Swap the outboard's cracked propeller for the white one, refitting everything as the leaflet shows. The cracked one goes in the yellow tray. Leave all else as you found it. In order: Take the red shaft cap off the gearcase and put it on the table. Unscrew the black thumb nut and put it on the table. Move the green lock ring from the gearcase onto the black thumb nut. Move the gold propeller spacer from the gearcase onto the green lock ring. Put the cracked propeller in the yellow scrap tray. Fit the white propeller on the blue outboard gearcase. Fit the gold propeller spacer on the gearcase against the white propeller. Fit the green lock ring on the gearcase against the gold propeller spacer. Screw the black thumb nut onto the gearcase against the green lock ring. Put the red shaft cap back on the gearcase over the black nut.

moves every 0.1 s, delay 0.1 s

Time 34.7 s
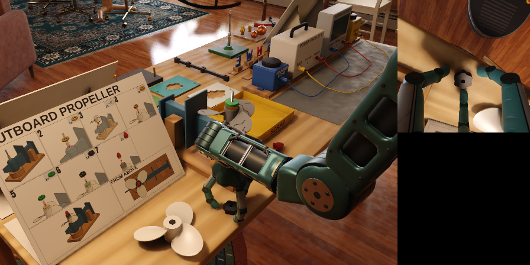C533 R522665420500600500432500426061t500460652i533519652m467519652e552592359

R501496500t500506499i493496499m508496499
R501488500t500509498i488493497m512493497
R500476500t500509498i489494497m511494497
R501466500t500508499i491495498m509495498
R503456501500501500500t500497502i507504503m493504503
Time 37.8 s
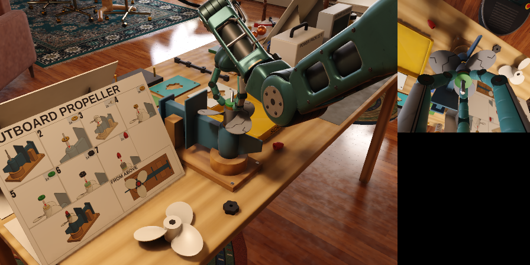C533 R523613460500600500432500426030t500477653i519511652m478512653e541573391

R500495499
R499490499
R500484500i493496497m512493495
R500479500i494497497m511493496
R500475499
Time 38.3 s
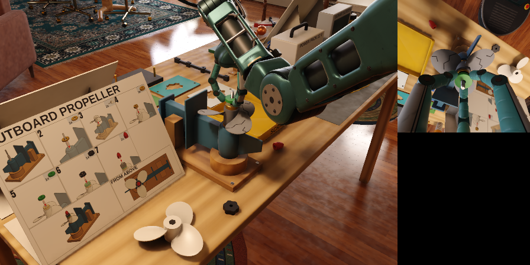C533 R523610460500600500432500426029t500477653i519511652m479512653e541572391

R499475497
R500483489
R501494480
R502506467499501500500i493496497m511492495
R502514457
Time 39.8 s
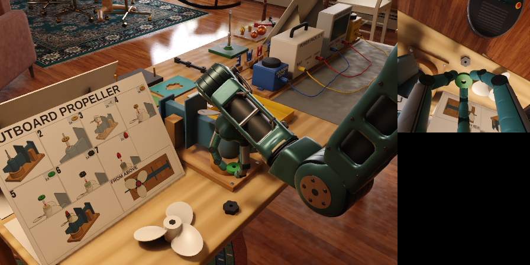C533 R522637421500600500431500428029t500478653i519511652m479512653e552592359

R500525499i490495496m514490493
R500517499i490495496m514490493
R500508500t500509497i492496497m512491495
R500502500t500507497i494498497m510492495
Rm510492495
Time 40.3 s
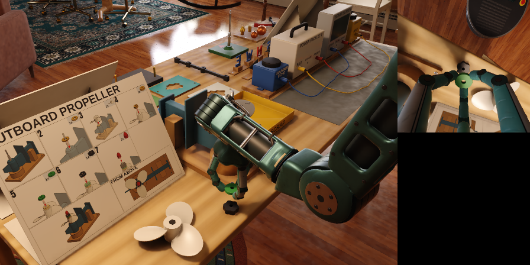C533 R522650420500600500431500428029t500478653i519511652m479512653e554592358

Ri494498498m511492495
Ri494498498m511492495
Ri494498498m511492495
Ri494497498m511492495
Ri494497498m511491495
R500501500i494497498m511491495
R501507501i494498498m511491495
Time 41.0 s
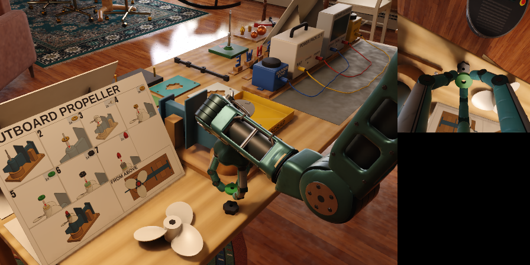C533 R522650420500600500431500428029t500478653i519511652m479512653e554592357

R501513501i494498498m511491495
R500518501i494498498m511491495
R500520501i494498498m511491495
R500518500i494498498m511491495
R500516500i494498498m511491495
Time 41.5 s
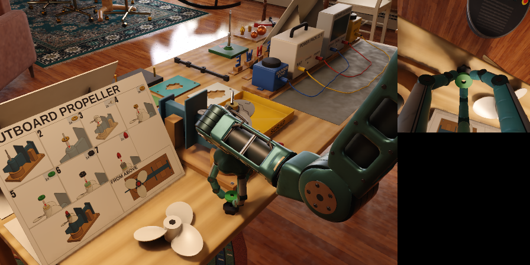C533 R522657420500600500431500428029t500478653i519511652m479512653e553592358

R500512500i494498498m511491495
R500508500i494498498m511491495
R500504500i494498498m511491495
Ri494498497m510492495
Ri494498497m510492495
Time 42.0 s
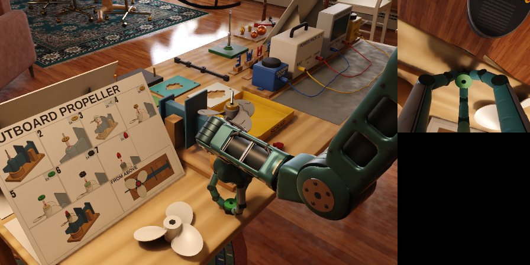C533 R522662420500600500431500428029t500478653i519511652m479512653e553592359

Rt499509497i492497497m511491494
Ri492497497m512491494
Rt500507498i494498498m509493496
R500501500t500502499i498499499m503498499
R500502500t500499500i501500500m499500500
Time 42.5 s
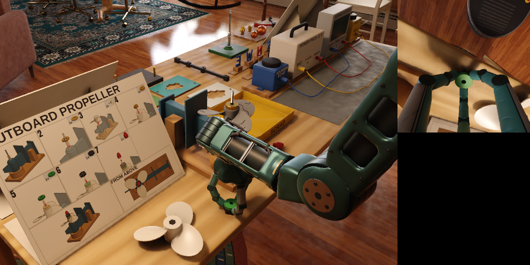C533 R522662420500600500431500428029t500478653i519511652m479512653e553592359

Rt500498500i501501500m499501500
Rt500498500i502501500m499501500
Rt500497500i502501500m498501500
Rt500494500i506503500m496503500
Rt500490499i510506500m491505499
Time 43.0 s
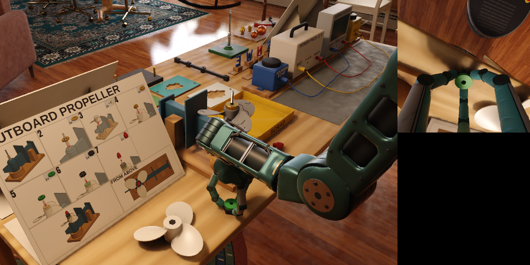C533 R522663420500600500431500428034t500475653i521512652m477513653e553592359

Ri508505500m493504499
hold
Rt500498500m499501500
hold
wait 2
R501499500
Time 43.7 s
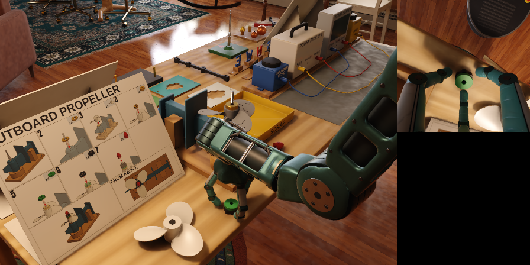C533 R522663420500600500431500428054t500465652i530518652m469518652e553592359

R501493500
R500486500
R500476500
R500467500
R501456502
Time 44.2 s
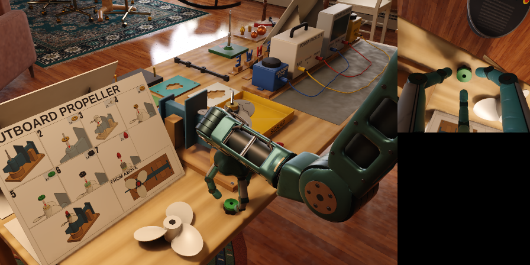C533 R522655420500600500431500428054t500465652i530518652m469518652e553592358

R501448503499501499500
R501444505499502499500
R501445507500502500500
R501445512500502500500
R501447518
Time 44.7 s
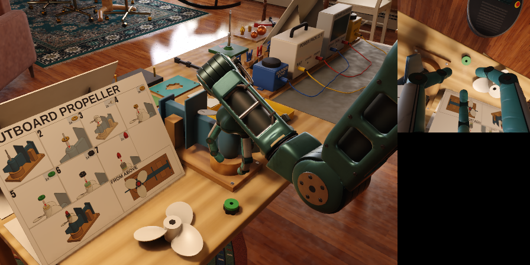C533 R523628423500600501429500429054t500465652i530518652m469518652e551591361

R501452527
R500459536499499500500
R499467544499498500500
R498475549500498499500
R498481550
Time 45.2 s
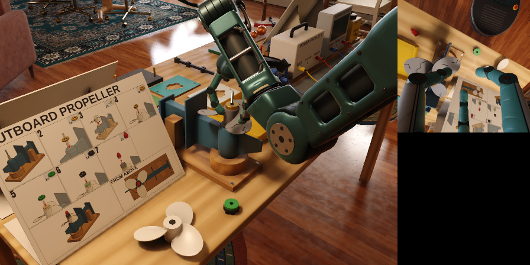C533 R523606440500600499430499429054t500465652i530518652m469518652e543582378

R498487546501499500500
R498496537
R498504526
R499514514
R500522505501499500500
